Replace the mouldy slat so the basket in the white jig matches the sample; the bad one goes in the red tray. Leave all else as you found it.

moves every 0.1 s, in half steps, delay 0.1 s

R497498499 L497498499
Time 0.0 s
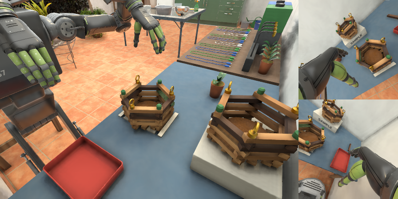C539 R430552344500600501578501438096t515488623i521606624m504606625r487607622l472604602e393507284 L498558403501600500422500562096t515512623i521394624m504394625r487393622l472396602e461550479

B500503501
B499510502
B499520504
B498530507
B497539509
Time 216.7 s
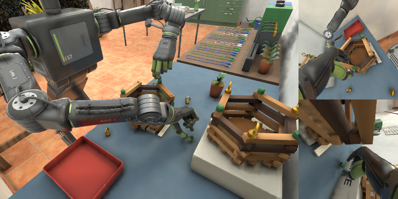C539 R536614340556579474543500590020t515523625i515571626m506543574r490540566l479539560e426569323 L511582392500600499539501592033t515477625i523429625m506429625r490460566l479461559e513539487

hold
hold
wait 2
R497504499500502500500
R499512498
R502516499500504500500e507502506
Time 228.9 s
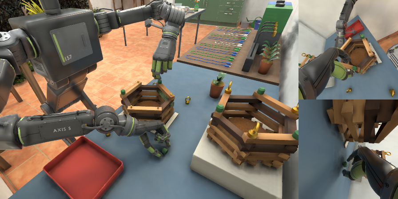C539 R512618326556569455563500578019t515523624i515571625m507543574r490540566l478539560e399570308 L511582392500600499539501592033t515477625i523429625m506429625r490460566l479461559e513539487

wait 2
R498504501t500504500i500496500
R497510503
Ri500495500
Rt499503500i500495500
Rt499503500i500495500
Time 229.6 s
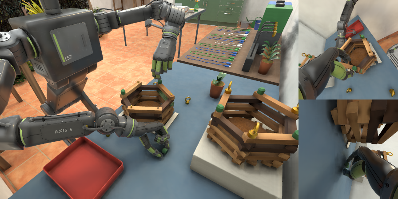C539 R512619327556569455563500578013t516527624i515566625m507543574r490540566l478539560e399571308 L511582392500600499539501592033t515477625i523429625m506429625r490460566l479461559e513539487

Ri500495500
Rt500503500i500495500
Rt500503500i500495500
Rt500499500i500499499
Rt501503499i501495498m500500499r500500499l501500499
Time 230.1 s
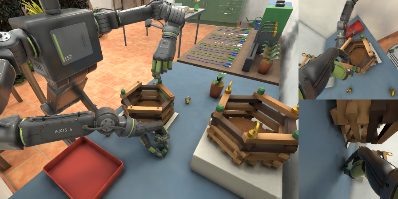C539 R512619327556569455563500578007t515530624i515560626m507543574r490540566l478539560e399571308 L511582392500600499539501592033t515477625i523429625m506429625r490460566l479461559e513539487

Rt501505499i501494498m500500497r500500497l501500497
Rt501506499i501496499
Rm500500497r500500497l500500497
Rm500500497r500500497
Ri500495499m500500497l500500498
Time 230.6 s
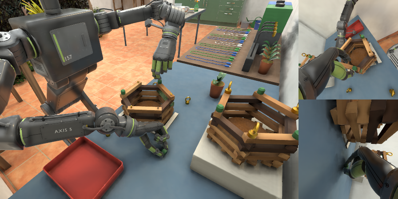C539 R512619327556569455563500578007t515530624i516559625m507544571r490540562l479539556e399571308 L511582392500600499539501592033t515477625i523429625m506429625r490460566l479461559e513539487

Rm500500497r500501498l500501498
R498500501
hold
hold
R498488501
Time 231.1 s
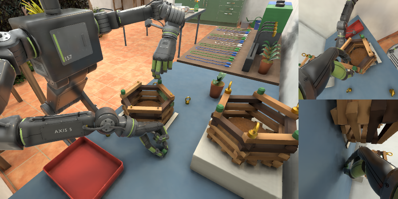C539 R512619327556569455563500578006t515530624i516559626m507544567r490541560l478540554e399571308 L511582392500600499539501592033t515477625i523429625m506429625r490460566l479461559e513539487

R498476501501502502500
R489470500508504510500
R478472500519506520500
R467478498528508532500
R459484499536512541500
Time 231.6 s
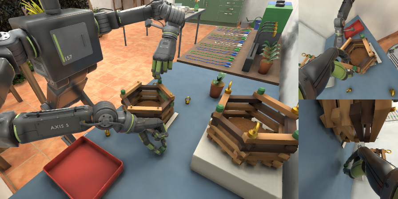C539 R508614326546579460566499575006t515530624i516559626m507544567r490541560l478540554e399564306 L511582392500600499539501592033t515477625i523429625m506429625r490460566l479461559e513539487

R455486501542514546500
R456488503543512543500
R455490505543512541500e507490501
R454492508541516537500
R452496509540518534500
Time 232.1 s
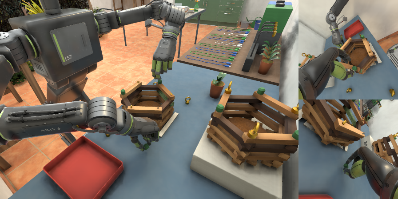C539 R495612328507600493575499567006t515530624i516559625m507544567r490541560l478540554e400560306 L511582392500600499539501592033t515477625i523429625m506429625r490460566l479461559e513539487

R451502511539518532500
R451502511541518531500
R453504512542518528500
R457508511538516525500
R461512509534514521500
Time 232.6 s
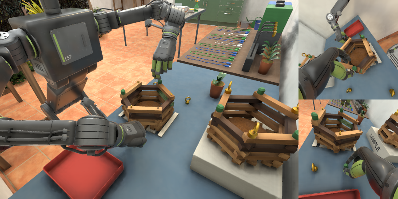C539 R481613333481593532585499552006t515530624i516559625m507544567r490541560l478540554e396565305 L511582392500600499539501592033t515477625i523429625m506429625r490460566l479461559e513539487

R474518506520508513500e489510500
R489522505507502506500
R499512503
R499504503
hold
